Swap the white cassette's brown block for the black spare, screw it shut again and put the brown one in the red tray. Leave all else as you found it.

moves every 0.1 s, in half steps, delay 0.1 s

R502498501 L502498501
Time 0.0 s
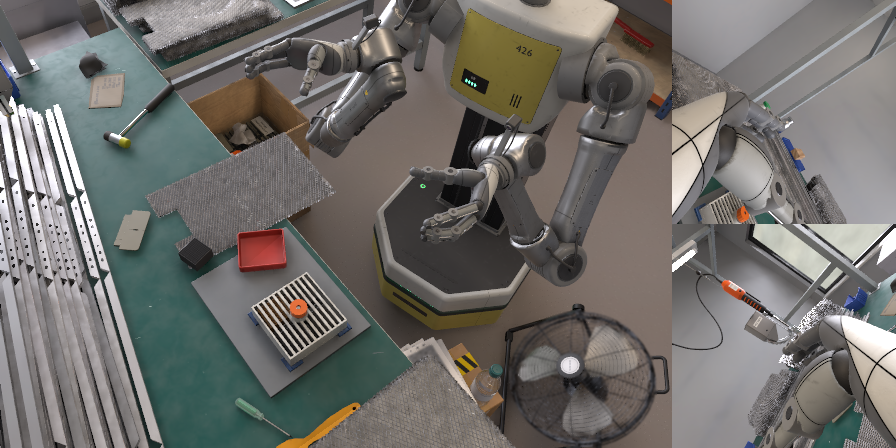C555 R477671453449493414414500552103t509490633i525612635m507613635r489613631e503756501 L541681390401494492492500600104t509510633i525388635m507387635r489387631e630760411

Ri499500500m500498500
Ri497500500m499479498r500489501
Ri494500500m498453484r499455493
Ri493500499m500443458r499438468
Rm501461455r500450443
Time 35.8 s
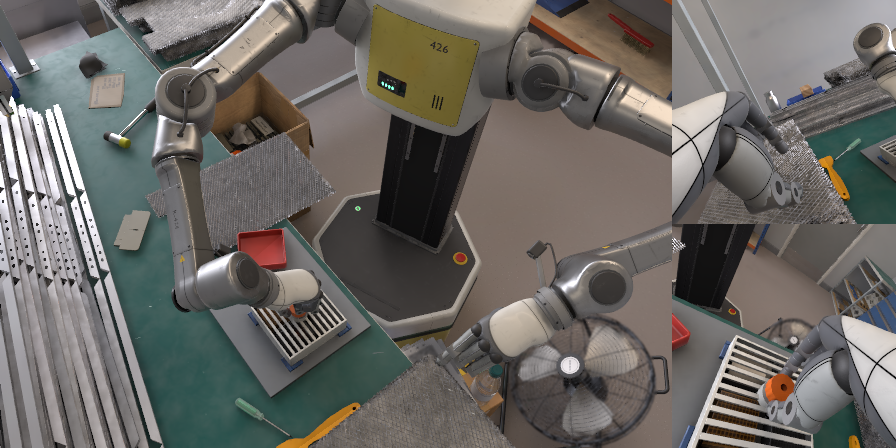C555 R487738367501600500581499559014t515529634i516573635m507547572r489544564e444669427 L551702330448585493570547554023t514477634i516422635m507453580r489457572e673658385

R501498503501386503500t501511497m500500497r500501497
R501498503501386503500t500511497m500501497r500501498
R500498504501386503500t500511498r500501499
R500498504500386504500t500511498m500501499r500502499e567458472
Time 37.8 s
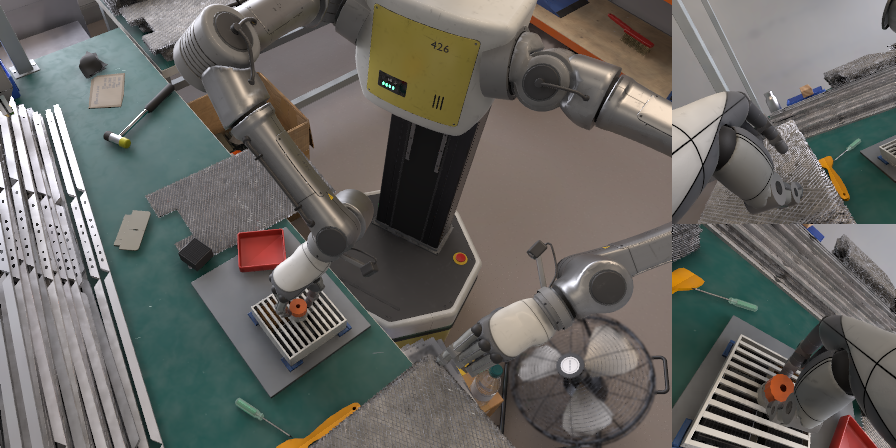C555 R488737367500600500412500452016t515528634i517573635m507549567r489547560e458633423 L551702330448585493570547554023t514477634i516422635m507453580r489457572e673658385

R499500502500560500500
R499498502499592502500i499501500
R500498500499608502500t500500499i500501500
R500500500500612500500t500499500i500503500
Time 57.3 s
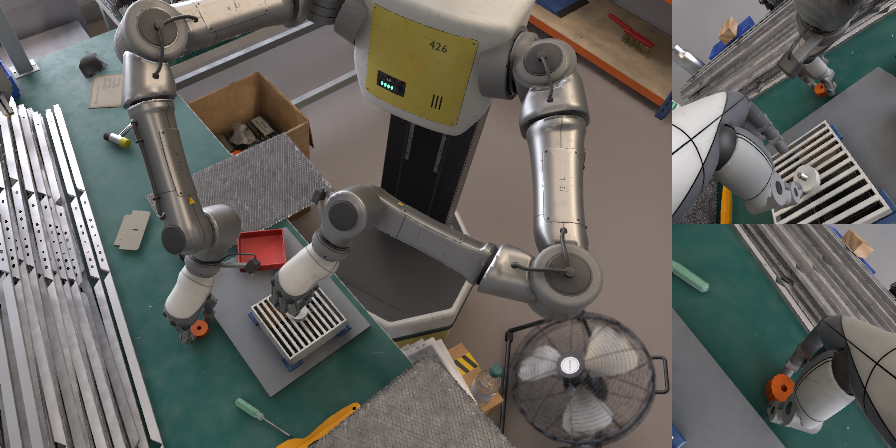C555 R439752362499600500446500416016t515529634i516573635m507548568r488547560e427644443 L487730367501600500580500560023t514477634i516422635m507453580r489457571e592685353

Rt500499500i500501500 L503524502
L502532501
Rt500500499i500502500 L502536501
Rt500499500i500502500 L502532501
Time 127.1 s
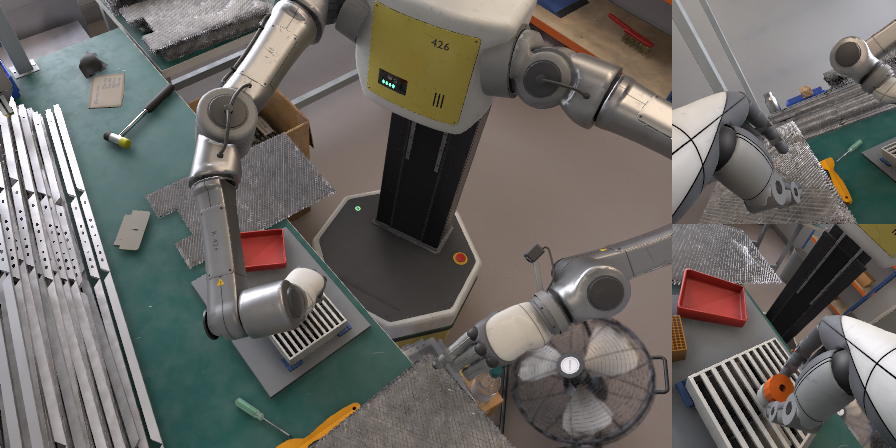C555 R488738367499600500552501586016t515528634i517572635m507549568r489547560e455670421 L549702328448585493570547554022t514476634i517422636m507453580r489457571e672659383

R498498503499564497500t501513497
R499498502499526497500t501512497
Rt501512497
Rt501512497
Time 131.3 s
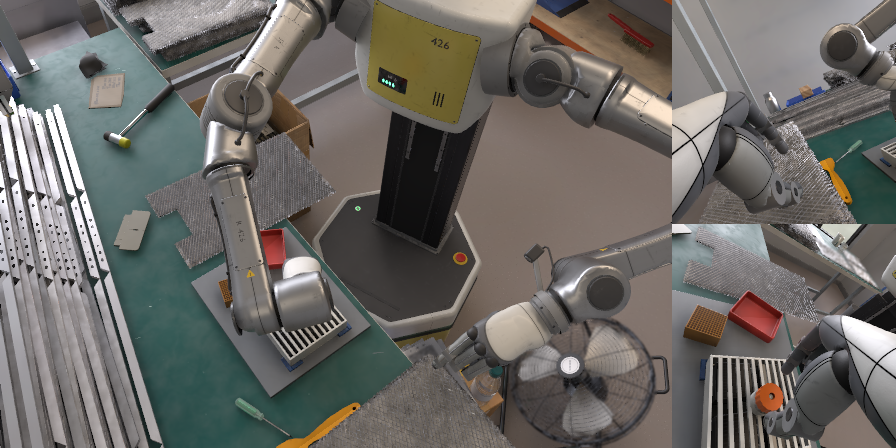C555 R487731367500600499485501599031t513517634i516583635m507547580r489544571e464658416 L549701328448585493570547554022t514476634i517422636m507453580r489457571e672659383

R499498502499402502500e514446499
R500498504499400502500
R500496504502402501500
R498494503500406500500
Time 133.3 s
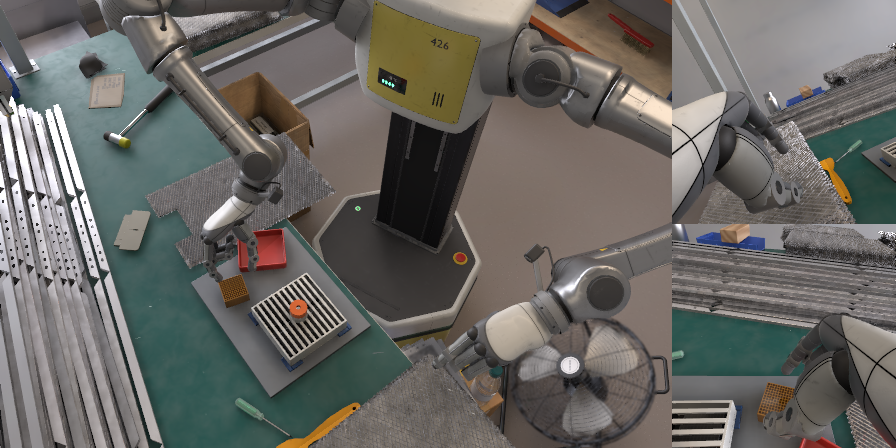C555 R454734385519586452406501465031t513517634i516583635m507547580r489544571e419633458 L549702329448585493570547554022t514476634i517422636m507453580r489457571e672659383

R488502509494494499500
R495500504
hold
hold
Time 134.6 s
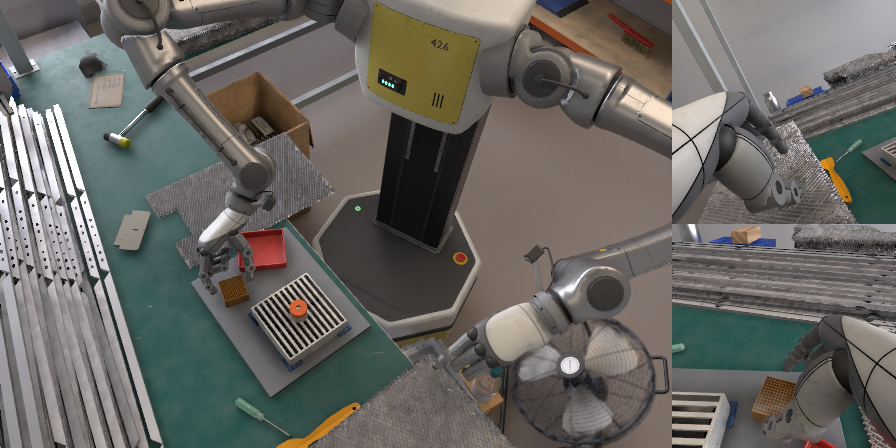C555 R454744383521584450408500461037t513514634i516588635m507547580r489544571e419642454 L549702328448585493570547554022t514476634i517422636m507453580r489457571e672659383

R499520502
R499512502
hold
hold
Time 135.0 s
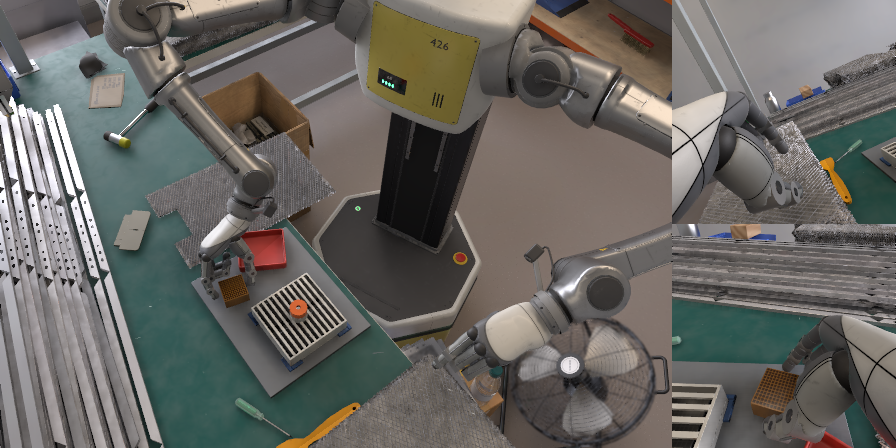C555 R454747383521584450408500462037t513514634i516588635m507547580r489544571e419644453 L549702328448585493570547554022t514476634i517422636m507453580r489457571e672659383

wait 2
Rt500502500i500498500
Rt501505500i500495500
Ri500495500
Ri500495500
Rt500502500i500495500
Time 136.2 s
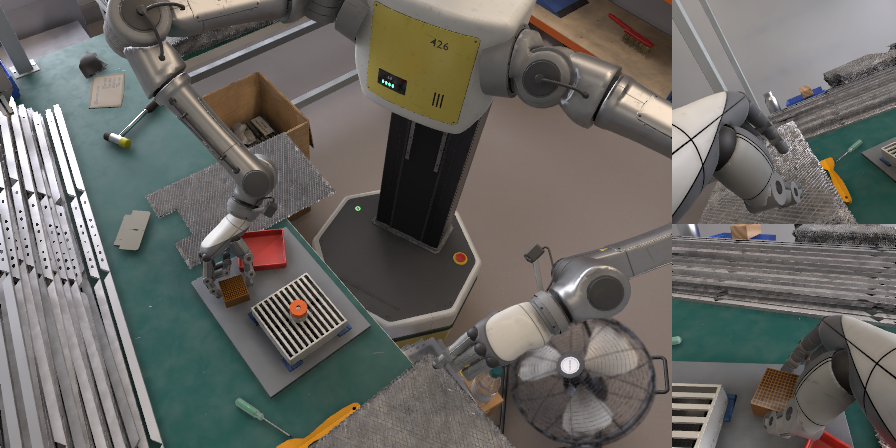C555 R454747383521584450408500462028t513519634i516580635m507547578r489544569e419644454 L549702328448585493570547554022t514476634i517422636m507453580r489457571e672659383

R500470504500504500500t501514498i501486498m500500497r500500497
R507454516500510500500t501514498m500500497r500500497
R516448532500518500500t501514498m500500497r500500497
R528464558500522500500t501514498m500500497r500501497e511488490
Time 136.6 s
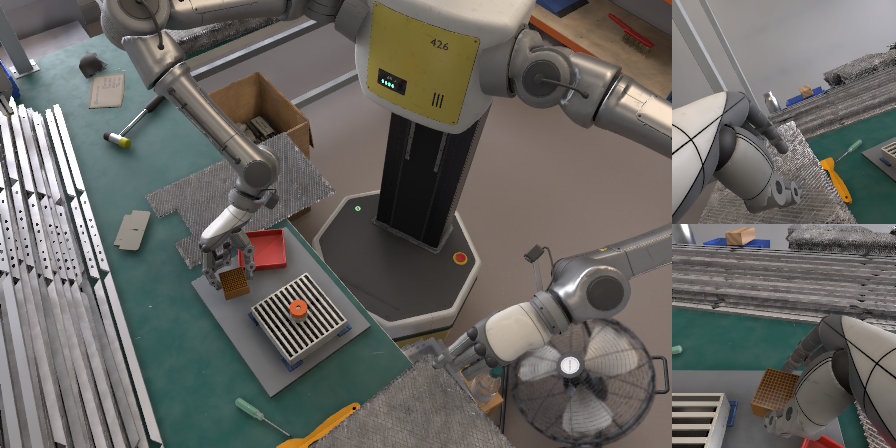C555 R455740385518584448406500466028t513519634i516580636m507547574r489544566e419641455 L549702328448585493570547554022t514476634i517422636m507453580r489457571e672659383

R540490582500522500500t501514498m500500497r500501497e509510480
R542502587500520500500t501514497m500500497r500501497e510526476
R538506581500518500500t501514497m500500497r500501498e512534472
R531508562500514500500t501514498m500501498e514532471
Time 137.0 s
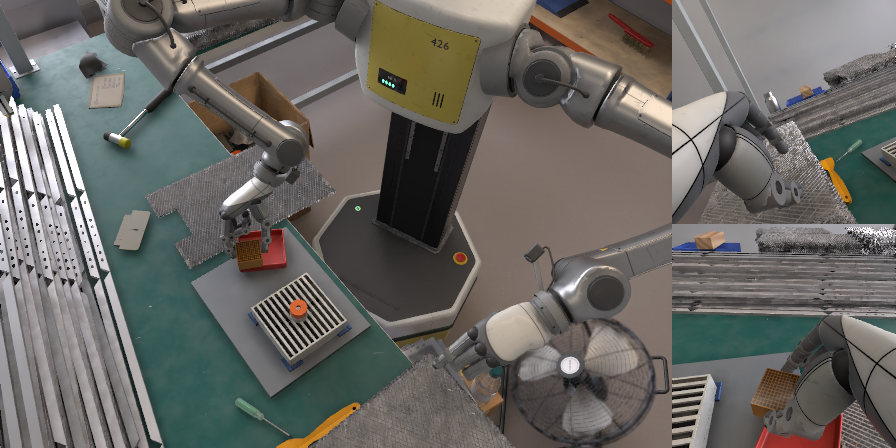C555 R462737400510584446402500481028t513519634i516580636m507547570r489545562e421641452 L549702328448585493570547554022t514476634i517422636m507453580r489457571e672659383

R520506542500510500500t501514498m500501498r500501499
R510504522t500514498m500501499
R504502509t500514498m500501499
Rt500514498
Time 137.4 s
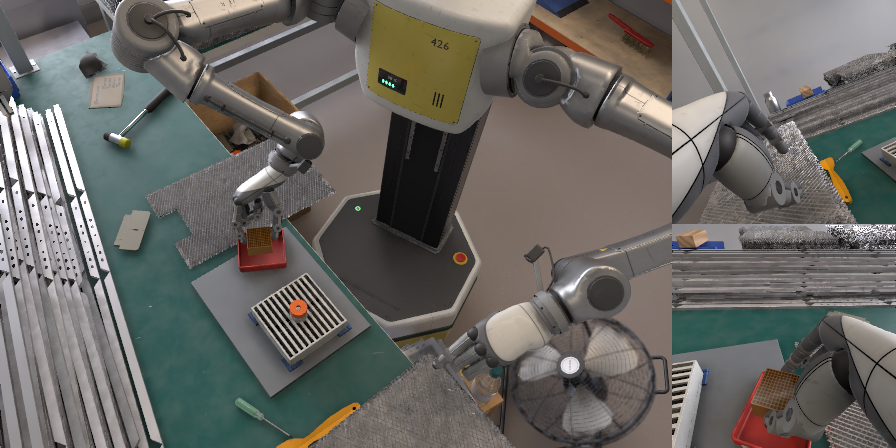C555 R466738408507584446401500487029t513519634i516580636m507548568r489546560e423646448 L549702328448585493570547554022t514476634i517422636m507453580r489457571e671659383

Rt500514498
Rt500514498
Rt500514498
R501498503t500514498
Rt500514498
R501500503t500514498
Rt500514498
Rt500514498i502486497
Rt500514498
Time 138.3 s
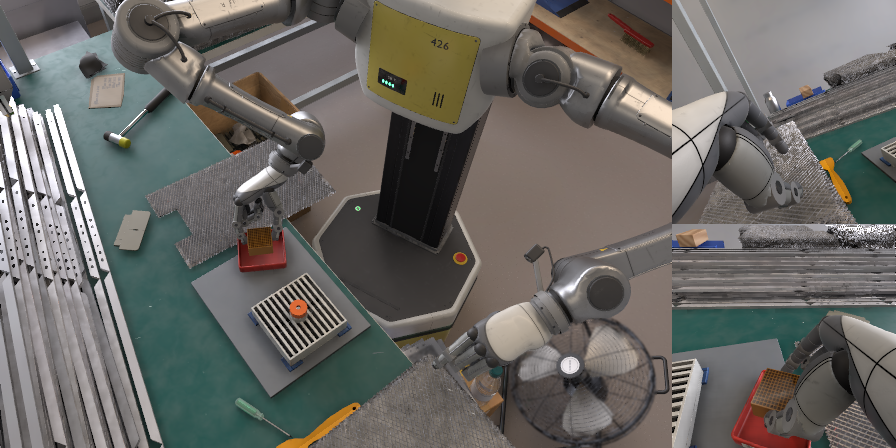C555 R466738408507584446401500487029t513519634i516580636m507549568r489546560e423646448 L549702328448585493570547554022t514476634i517422636m507453580r489457571e672659383

R499504502t500514498
R498512503t500514498
R498520503t500514498
R498526503t500514498
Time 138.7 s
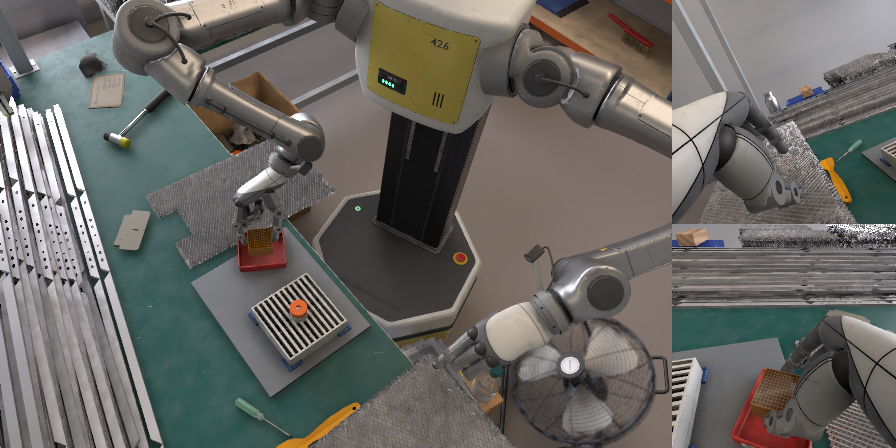C555 R466740408507584446401500487029t513519634i516579635m507549568r489546560e423648447 L549702328448585493570547554022t514476634i517422636m507453580r489457571e672659383

R499526502t500514498
R501520503t500514498i501487498
R501512503t500514498
Rt500514498
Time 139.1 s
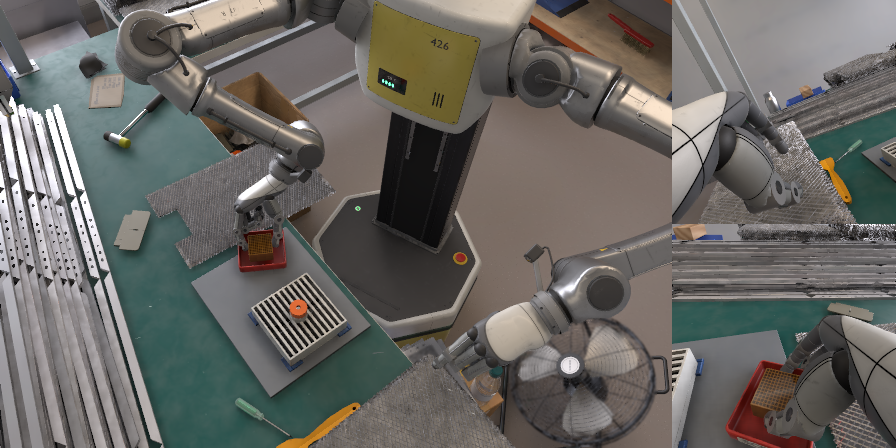C555 R466745408507584446401500487029t513519634i516579635m507549568r489546560e423652446 L549702328448585493570547554022t514476634i517422636m507453580r489457571e672659383

Rt500514498
Rt500514498
Rt500514498
Rt500507499i501493499
Rt500499500i500499500
Ri500501500
hold
Rt500500499i500501500
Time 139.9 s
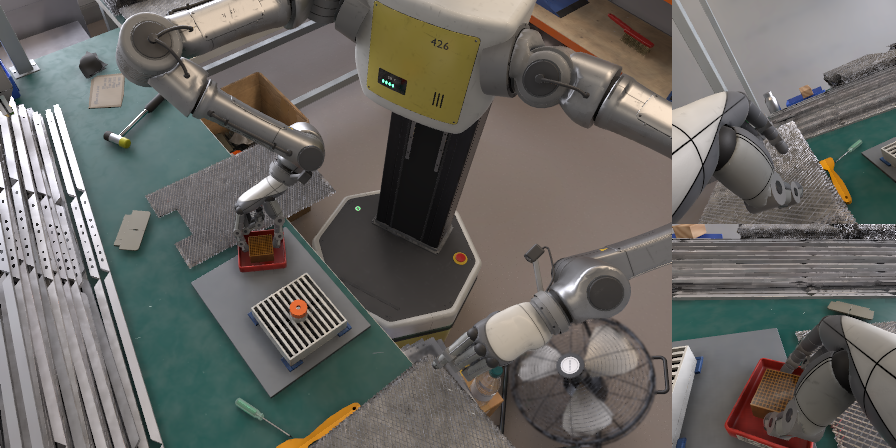C555 R466746408507584446401500487032t513517634i516581636m507549568r489546560e423653446 L549702328448585493570547554022t514476634i517422636m507453580r489457571e672659383

Rt500499500i500501500
Rt499496500i500504500
Ri500503500
Rt500499500i500503500m500499504r500499504
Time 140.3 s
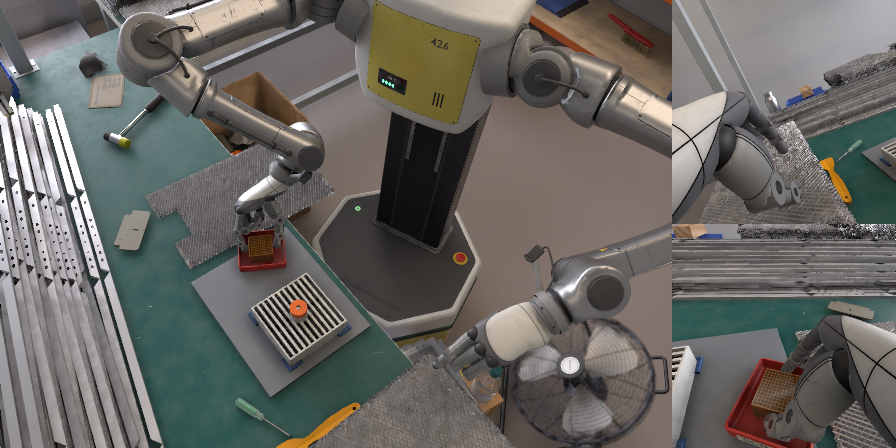C555 R466746408507584446401500487036t513514634i516584636m507549568r489546560e423653446 L549702328448585493570547554022t514476634i517422636m507453580r489457571e672659383

Rt500502500m500499506r500498506
R499492502m500500506r500498507
R499480502m500500507r500499506
R501462503t500501500m500499506
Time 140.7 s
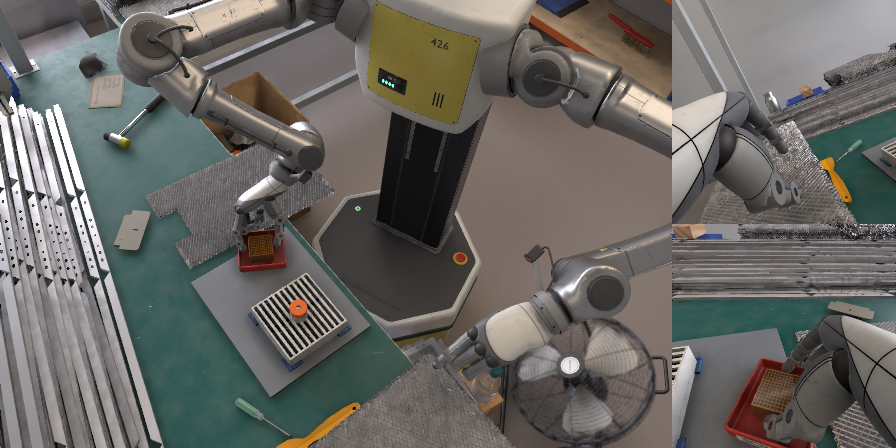C555 R465745408507584446401500487035t513515634i516586636m507548574r489544567e423651447 L549702328448585493570547554022t514476634i517422636m507453580r489457571e672659383

R501444503r500500503
R499424502m500500502
R498408503e496416530
R499402502m500500501e500410535
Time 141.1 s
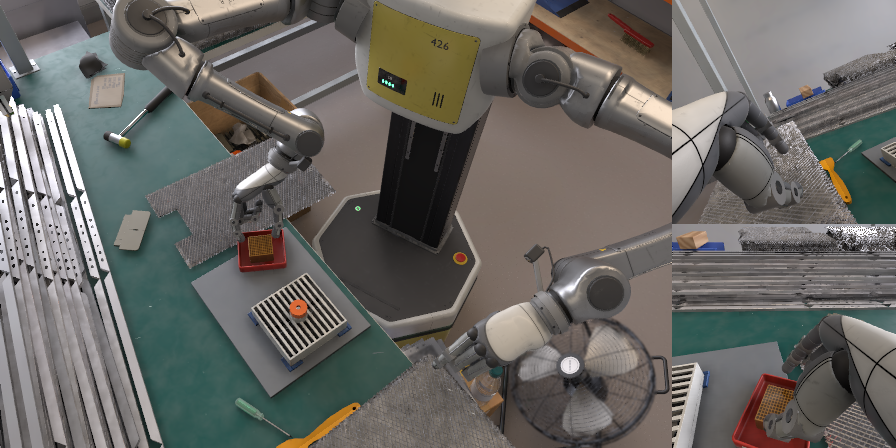C555 R465732408507584446401500487034t513516634i516586636m507547580r489544571e422638451 L549702328448585493570547554022t514476634i517422636m507453580r489457571e672659383

R501406503e499416541
R501422503
R499444502
R500468500
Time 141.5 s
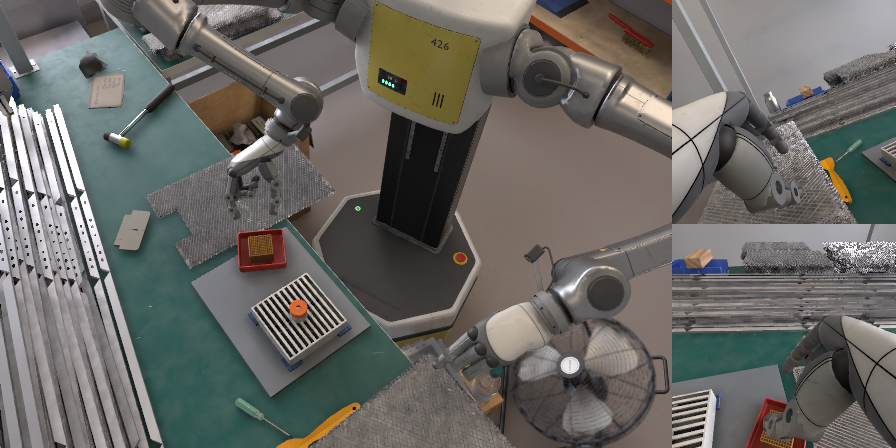C555 R466715408507584446401500487034t513516634i516586636m507547580r489544571e422625457 L549702328448585493570547554022t514476634i517422636m507453580r489457571e672659383

hold
R499496502
hold
hold
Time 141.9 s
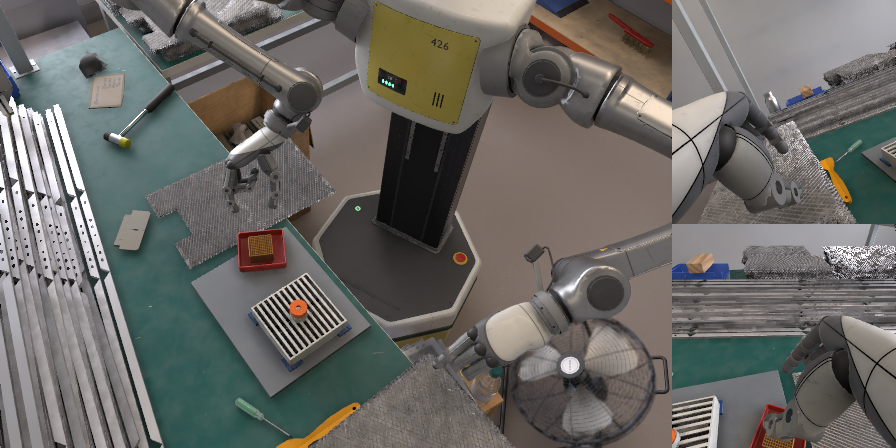C555 R466711408507584446401500487034t513516634i516586636m507547580r489544571e422622460 L549702328448585493570547554022t514476634i517422636m507453580r489457571e671659383

hold
hold
hold
hold
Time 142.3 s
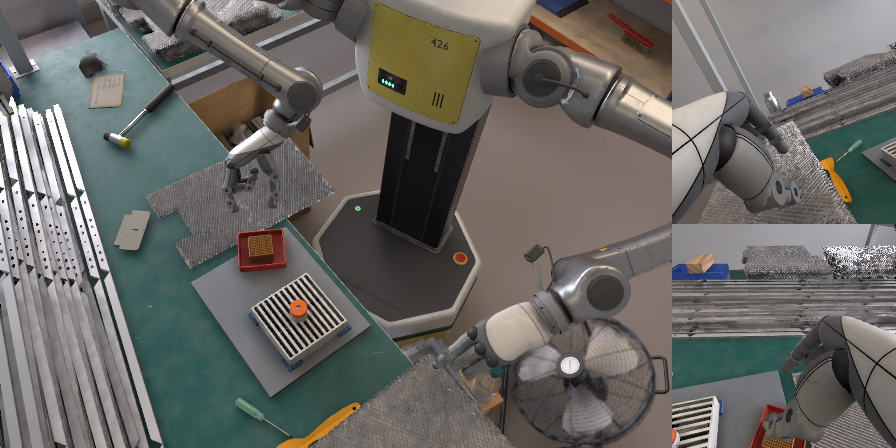C555 R466711408507584446401500487034t513516634i516586636m507547580r489544571e422622460 L549702328448585493570547554022t514476634i517422636m507453580r489457571e671659383

hold
hold
hold
hold
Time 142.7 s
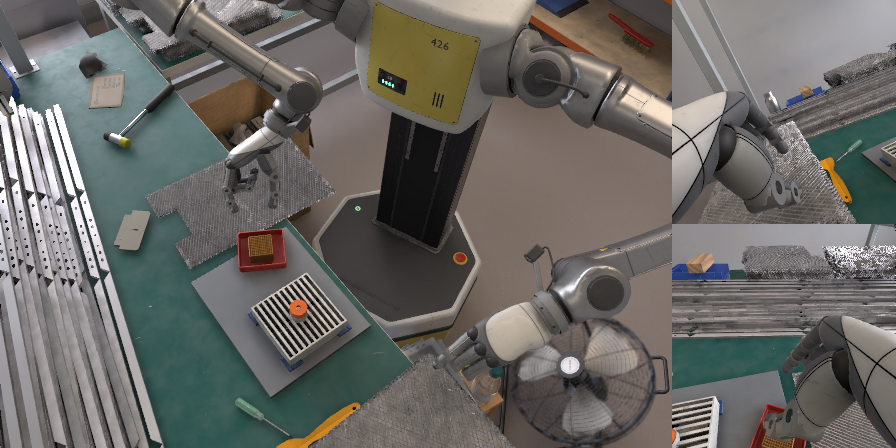C555 R466711408507584446401500487034t513516634i516586636m507547580r489544571e422622460 L549702328448585493570547554022t514476634i517422636m507453580r489457571e671659383

done
